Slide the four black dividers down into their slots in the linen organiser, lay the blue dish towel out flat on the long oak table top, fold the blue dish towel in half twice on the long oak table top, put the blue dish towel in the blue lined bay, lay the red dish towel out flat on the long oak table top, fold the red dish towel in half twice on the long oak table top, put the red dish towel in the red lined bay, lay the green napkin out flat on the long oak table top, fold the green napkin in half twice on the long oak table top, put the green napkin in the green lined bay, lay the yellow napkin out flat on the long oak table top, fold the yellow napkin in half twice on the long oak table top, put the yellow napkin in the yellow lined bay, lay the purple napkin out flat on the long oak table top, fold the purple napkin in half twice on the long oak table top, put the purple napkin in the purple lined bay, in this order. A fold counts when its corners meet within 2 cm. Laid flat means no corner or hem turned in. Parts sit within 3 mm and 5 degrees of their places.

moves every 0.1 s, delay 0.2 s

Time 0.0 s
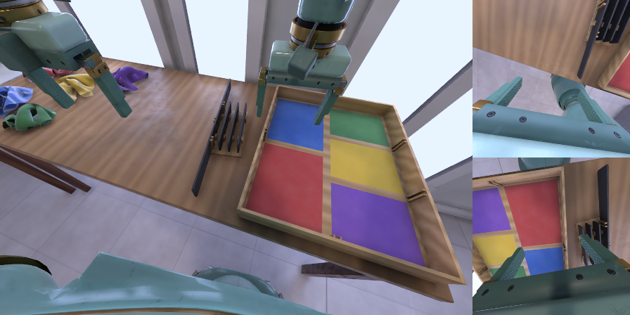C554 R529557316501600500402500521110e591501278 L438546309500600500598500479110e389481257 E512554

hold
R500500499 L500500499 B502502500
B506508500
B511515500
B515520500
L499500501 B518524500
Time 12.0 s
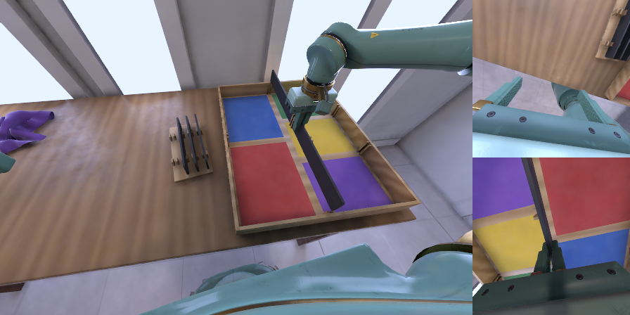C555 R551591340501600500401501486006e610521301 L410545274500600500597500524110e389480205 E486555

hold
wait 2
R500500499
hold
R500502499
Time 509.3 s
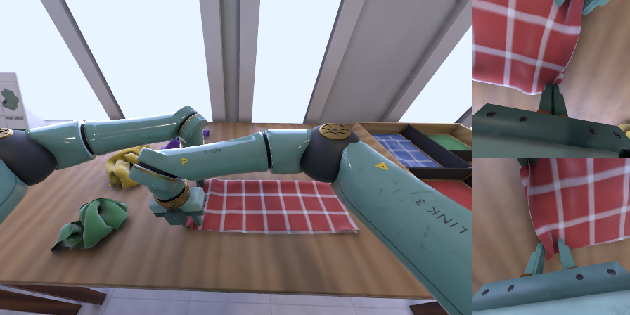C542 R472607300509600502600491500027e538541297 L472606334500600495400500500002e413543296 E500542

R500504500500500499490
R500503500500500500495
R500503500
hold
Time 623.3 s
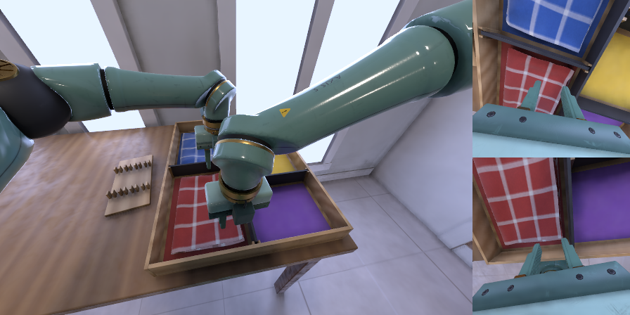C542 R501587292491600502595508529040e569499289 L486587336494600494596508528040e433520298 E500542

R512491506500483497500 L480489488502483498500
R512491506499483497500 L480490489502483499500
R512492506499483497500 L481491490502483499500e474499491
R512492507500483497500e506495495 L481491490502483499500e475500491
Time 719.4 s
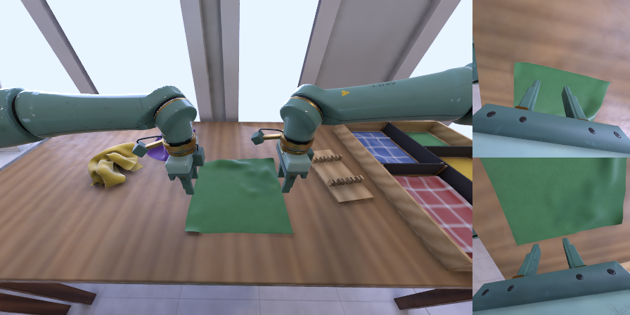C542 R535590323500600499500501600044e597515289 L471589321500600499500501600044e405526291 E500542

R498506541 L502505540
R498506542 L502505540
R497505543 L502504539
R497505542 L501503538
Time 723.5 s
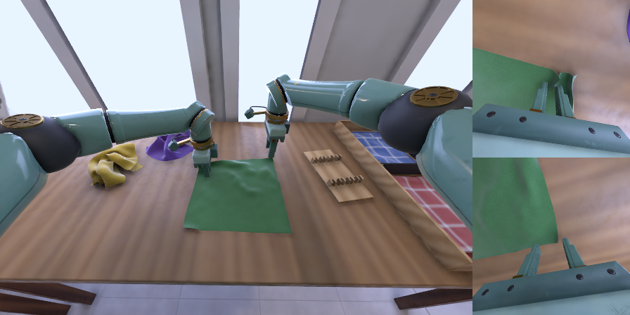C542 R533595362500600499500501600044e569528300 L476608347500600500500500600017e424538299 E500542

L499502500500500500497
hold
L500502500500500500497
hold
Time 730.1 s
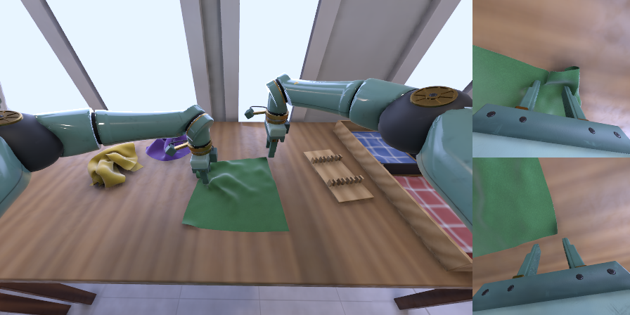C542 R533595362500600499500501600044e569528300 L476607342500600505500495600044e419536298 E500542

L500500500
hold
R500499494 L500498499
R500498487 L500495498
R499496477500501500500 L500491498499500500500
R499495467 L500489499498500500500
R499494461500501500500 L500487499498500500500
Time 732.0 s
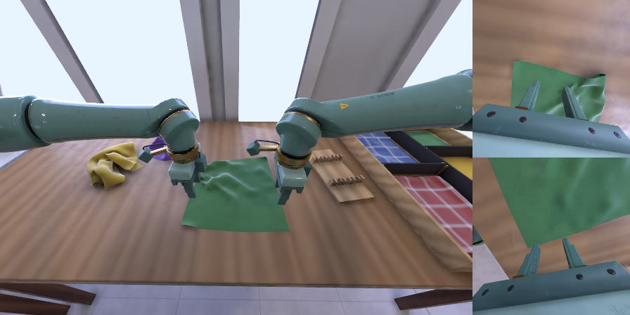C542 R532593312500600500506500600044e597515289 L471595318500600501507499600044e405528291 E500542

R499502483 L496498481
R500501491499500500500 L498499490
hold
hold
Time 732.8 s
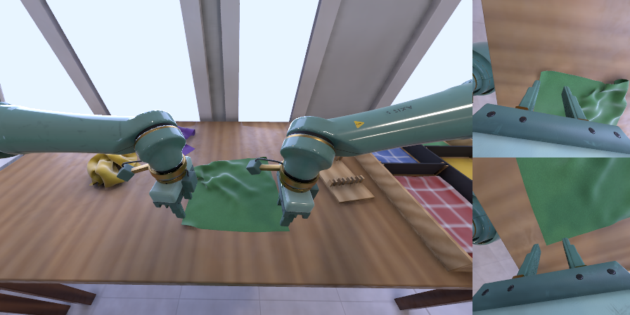C542 R531594300500600500507500600044e599516288 L468594305500600500510500599044e399527287 E500542

R502520498501496500500 L505519491501501500500
R502523498501497500500 L504522492501501500500
R502523499501497500500 L502522495
R501518499 L501517498
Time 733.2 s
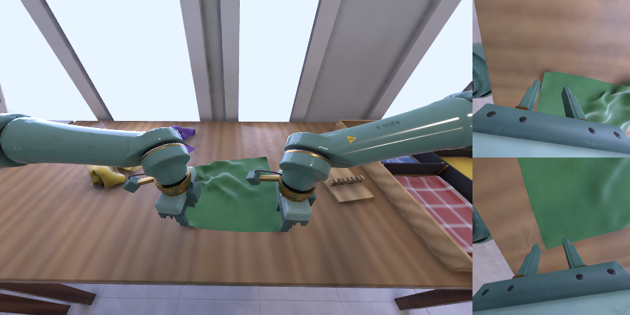C542 R532602300500600500502500600044e598519289 L470601302500600501512499599044e400530289 E500542

R500511499 L501511499
R500505499 L500505499
L500503499
hold
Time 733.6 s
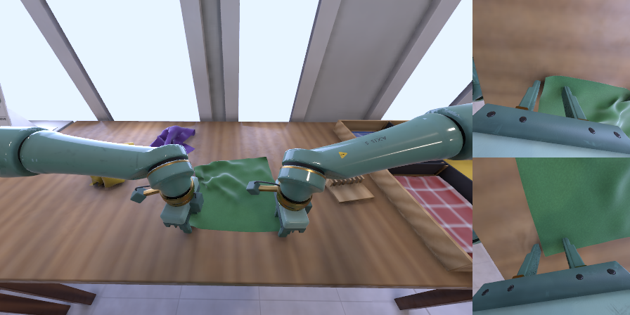C542 R532608300500600501500499600044e598523291 L471608302500600501512499599044e401535290 E500542

hold
R500504500500500500497 L500503499499500500497
R500504500500500500496 L500503499499500500496
R500504500
R500504500499500500497 L500503500499500500497
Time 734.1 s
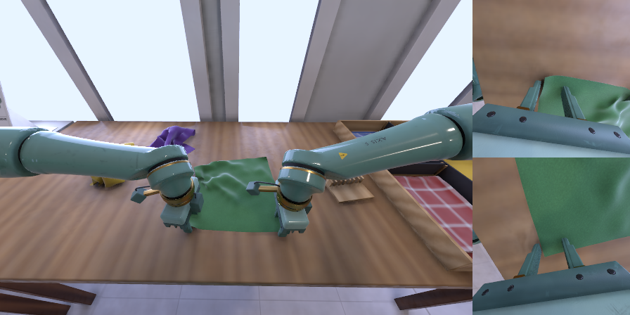C542 R532608300500600502500498600041e598523291 L471608302500600502512498599040e401535290 E500542

hold
R500504500499500500497 L499503499499500500497
hold
R500504499499500500497 L499503499499500500497
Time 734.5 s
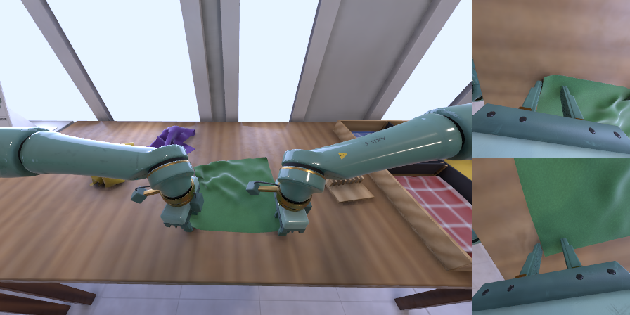C542 R532608300500600502500498600035e598523291 L471608302500600502512498599035e401535290 E500542

hold
R500504499499500500497 L500503499499500500497
hold
L500503499499500500497
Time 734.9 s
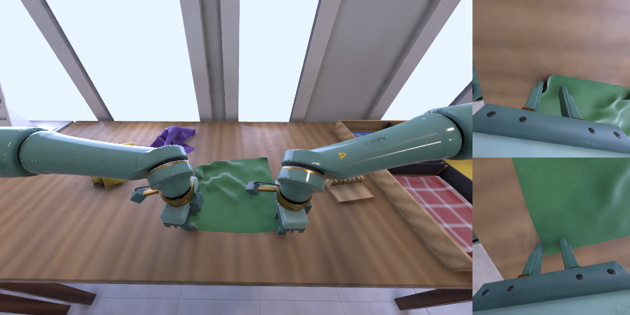C542 R532608300501600502500498600031e597523291 L471607302500600502512498599029e401535290 E500542

hold
L499503499499500500497
hold
L499503499499500500497
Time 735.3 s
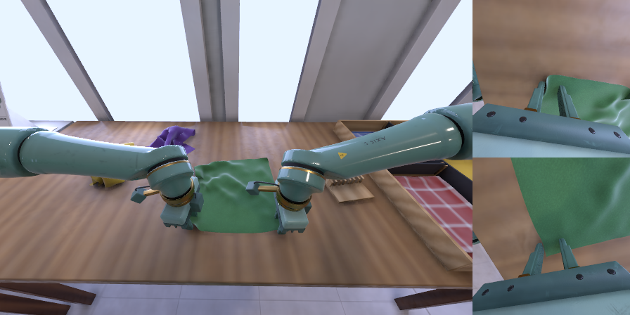C542 R532608300501600502500498600031e597523291 L471607302500600502512498599024e401535290 E500542

hold
L500503499499500500497
hold
L499503499499500500497
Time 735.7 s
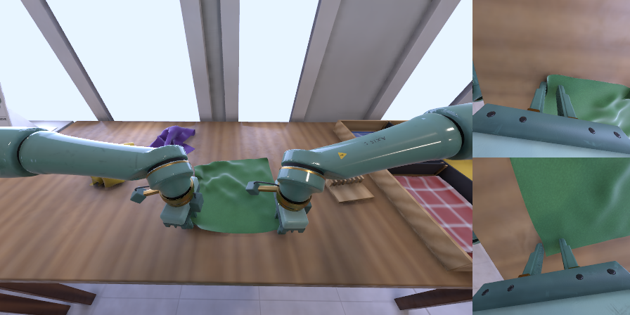C542 R532608300501600502500498600031e597523291 L471607302500600502513498599019e401535290 E500542

hold
L499503499499500500497
hold
hold
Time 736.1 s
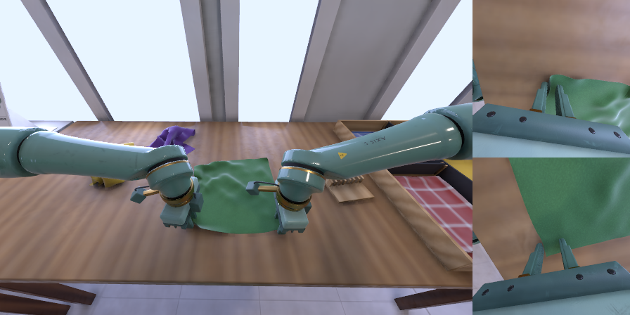C542 R532608300501600502500498600031e597523291 L471607302501600502513498599015e401535290 E500542

hold
R501504499499500500490 L500503500500500500492
R501504499499500500490 L500503500500500500492
R500504499499500500490
R500504499499500500490
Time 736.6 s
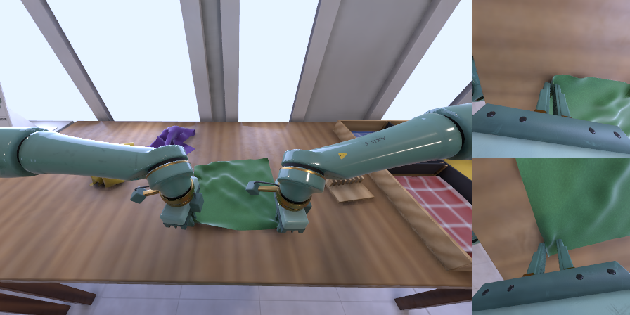C542 R532608300500600502500498600022e598523291 L471607302501600502513498599008e401535290 E500542

R500504499499500500490
R501504499499500500493
R501504499499500500494
hold
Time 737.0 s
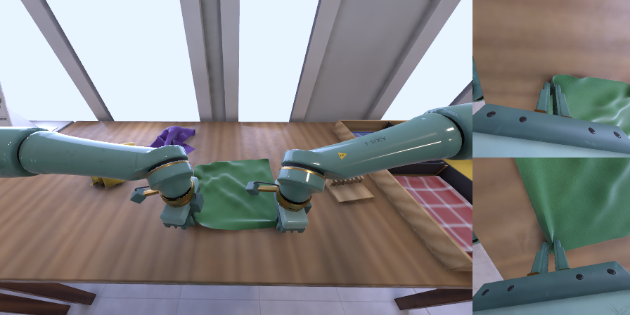C542 R532608300500600502500498600006e597523291 L471607302501600502513498599008e401535290 E500542

R501504500499501500500
hold
R501504500499500500490
hold
hold
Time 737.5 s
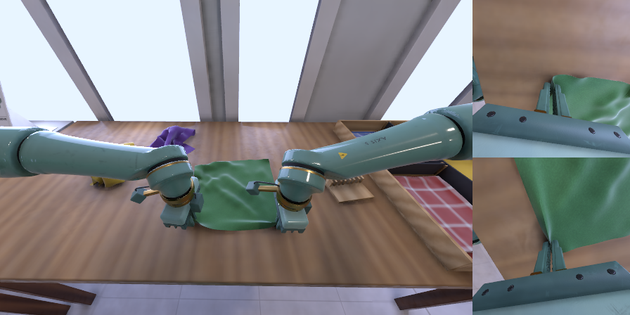C542 R532608300500600502500498600002e598523291 L471607302501600502513498599008e401535290 E500542

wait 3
R501499498498500500500 L499499497498498500500
R501493496497500500500 L500493494496496500500
R501482492495500500500 L501483488494494500500
R501472488493500499500e502483494 L502473482493493501495
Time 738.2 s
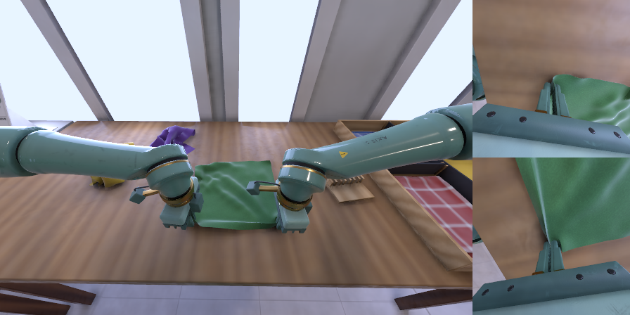C542 R532607299500600500500500600002e598523290 L471606300501600501511499599006e401535290 E500542

R501468485492500499500e502481493 L502468479492494501500
R500466483491500500500 L501467479491495500500
R500467481490500500500 L501466479490497500500
R499467480490500500500 L501465480490499500500
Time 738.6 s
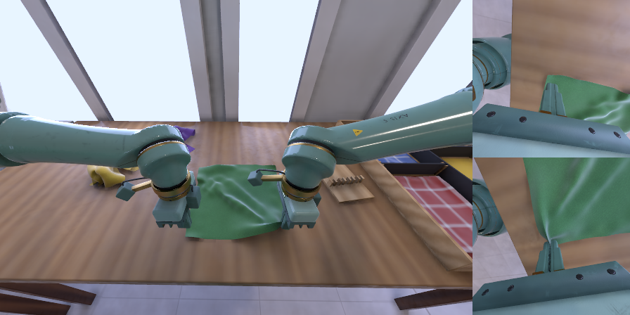C542 R532595293501600490500510600002e599517288 L472595293500599490502510599000e401530289 E500542

R499467479490500500500 L500465480490500500500
R500467478489500500500 L499466480490500500500
R500468478489500500500 L499468478490500501500
R500469477490500500500 L499469475490501501500
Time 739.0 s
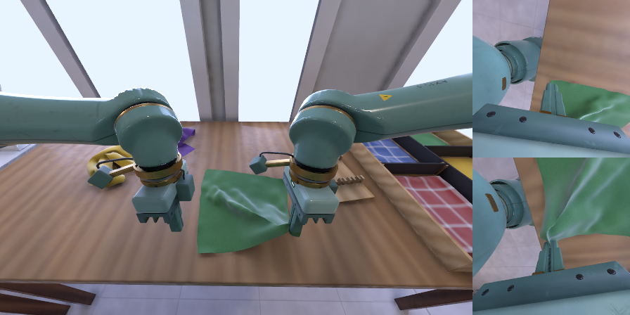C542 R532581285500597477500523597002e601512284 L472580284501597476500524597000e400524287 E500542

R499471473491500499500 L498470472491501500500
R499473470491500499500 L498471471491500500500
R499474470491500500500e502492494 L499473470491500500500
R500475470490500500500e502493495 L501476469491500500500
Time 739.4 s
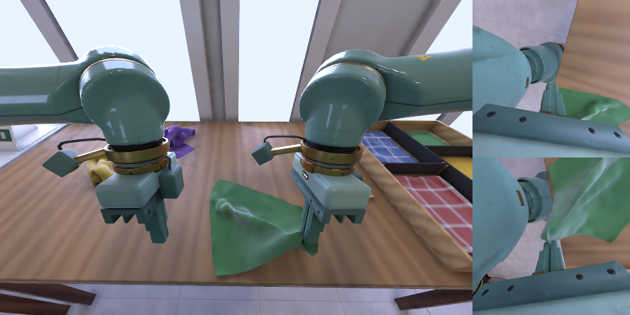C542 R532568274501593464500536593002e603508282 L471566273500593464500536593000e399520286 E500542

R501479472491500500500e502496496 L501481471491500500500
R501487475492500500500e503500498 L500488475492500500500
R501503483495500500500 L500505483495500500500
R500517490 L501519490
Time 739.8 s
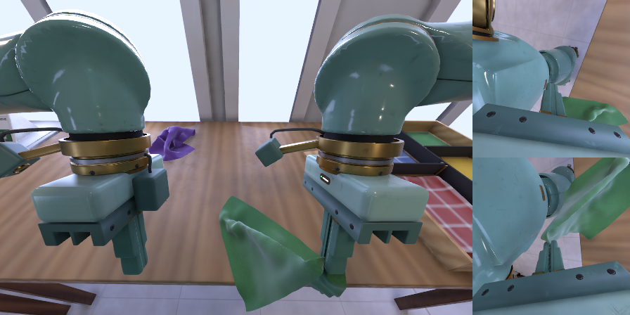C542 R532558262501588453500547588002e603505280 L471557261500588452500548588000e399518285 E500542

R500520495 L501520495
R500514498 L501514498
R500507498 L500507499
L500502499
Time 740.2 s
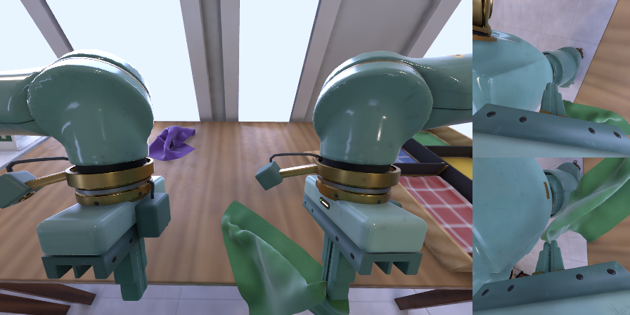C542 R532564258501586450500550586002e604508281 L471563257500586450500550586000e400522286 E500542

hold
R500499500499500500500
hold
hold
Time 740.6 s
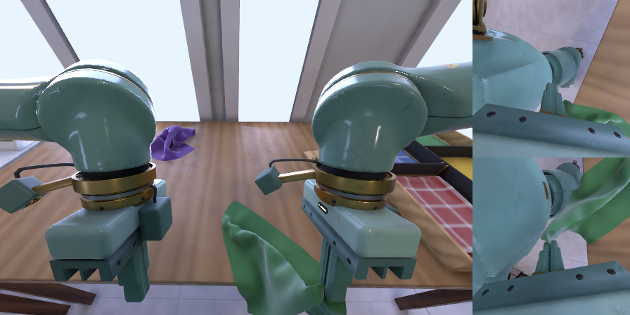C542 R532566258501587450500550587002e604509281 L471565257500586450500550586000e399523287 E500542

hold
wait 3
L502501505502500500500
L505503513505500500500e505493501
L509504523509500500500e509489502
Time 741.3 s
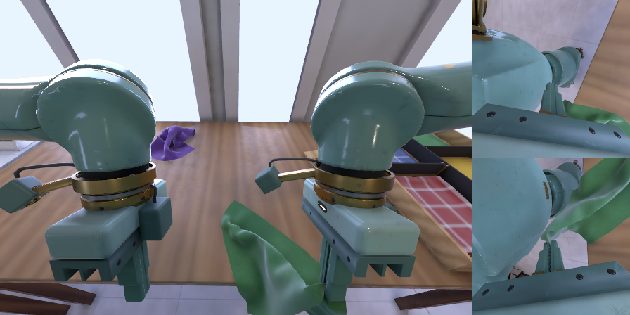C542 R532565258501586449500551586002e604509282 L472565257500587450500550587000e399523287 E500542

L513505532513500500500
L516506538515500500500
L517508540516500500500
L516511538515500500500
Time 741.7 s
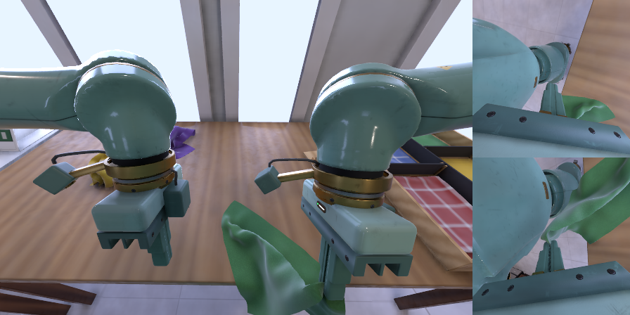C542 R532566258501586449500551586002e604509282 L476567269500593463500537593000e403520288 E500542

L516515533513500500500
L518520529511500499500
L520525525508500499500
L521527523506500500500
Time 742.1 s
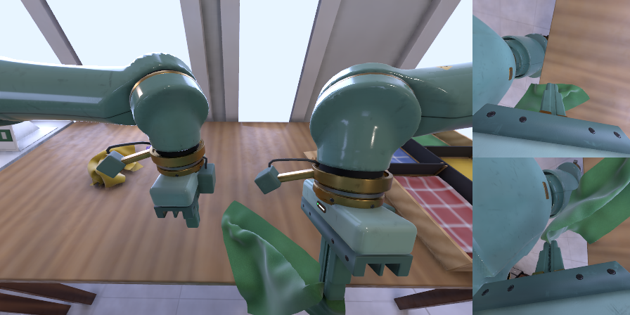C542 R532566258501586449500551586002e604509282 L483573285500598483500517598000e410517291 E500542

L522528522506500500500
L522527522506500499500
L521527522506500499500
L519528521506500500500
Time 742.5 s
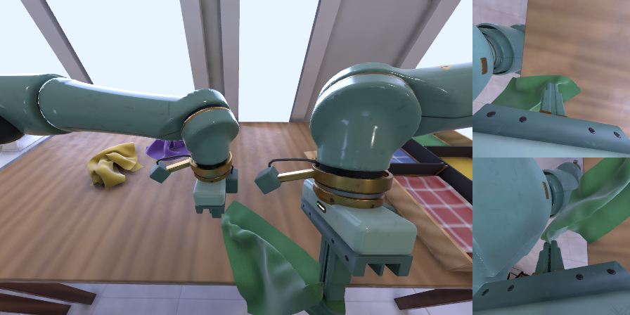C542 R532566258501586449500551586002e604509282 L492585295500600491501509600000e420522296 E500542

L518530519506500500500
L513533512
L507534505502500499500
L503526502
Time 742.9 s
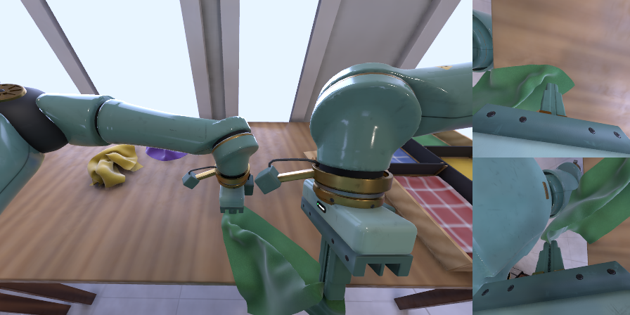C542 R532566258501586449500551586002e604509282 L500598304499600499501501600000e429528299 E500542

L501517500
L500508499
L500502499
hold
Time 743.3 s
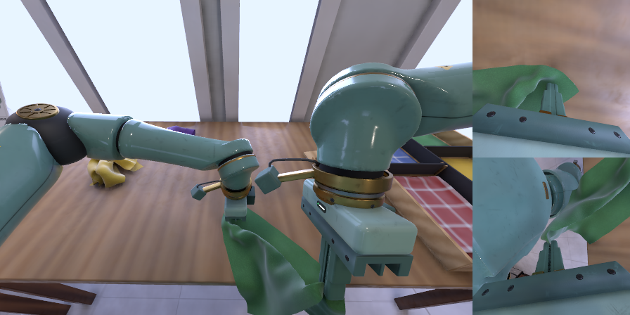C542 R532566258501586449500551586002e604509282 L502608305500600500501500600000e432535300 E500542

hold
R499502502502500500500 L499502501
R498506506503500500500 L497502504
R499513510505500500500 L493502511
R499518513507500500500 L490502518
R499521515509500500500 L489503522
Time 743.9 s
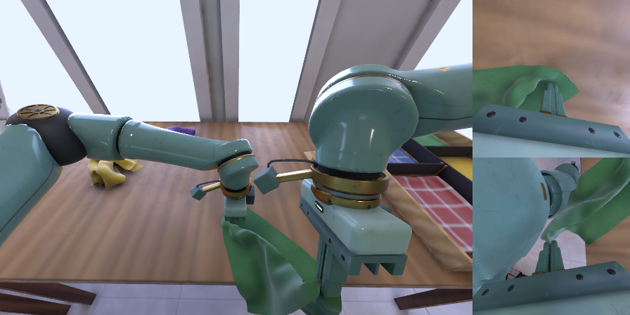C542 R532567259501587451500549587002e603509282 L501608306500600500501500600000e431535301 E500542

R500522515509500500500 L488503524
R500523516509500500500 L488503525
R499523517509500500500e496500503 L488502525
R499522518509500500500e496500503 L487502524
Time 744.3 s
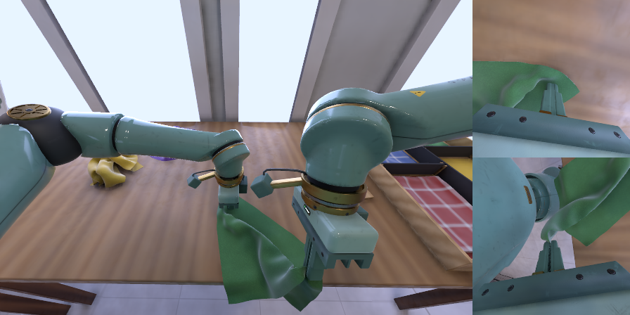C542 R532576266501592462500538592002e602511284 L497608315500600500501500600000e429535300 E500542

R499521519509500500500 L486502523
R499520519508500500500 L485502521
R499518520507500500500 L485501520
R499516521507500500500 L485501520
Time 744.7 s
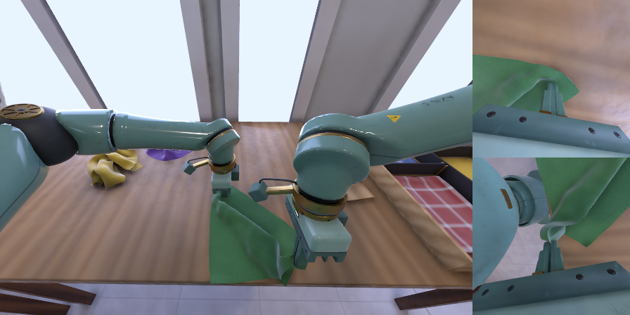C542 R531586273501596474500526596002e600512285 L492607325500600500501500600000e427534300 E500542

R499516523507500501500 L485501519
R499515523507500501500 L485501519
R499515523506500500500 L485501519
R498515522506500500500 L485500518
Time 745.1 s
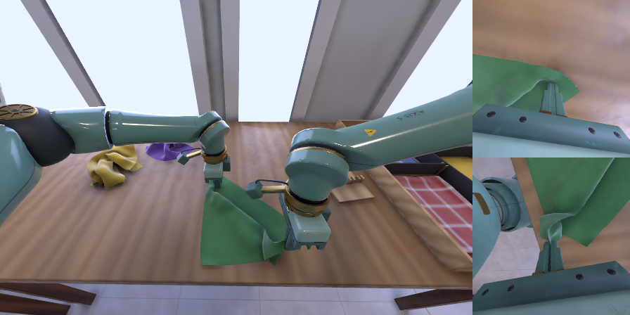C542 R531594283500599483500517599002e599515287 L486607333500600500501500600000e425534299 E500542

R499515522507500500500 L485500518
R500515521507500500500 L486500518
R500515519506500500500 L488500517
R499511515505500500500 L491500512
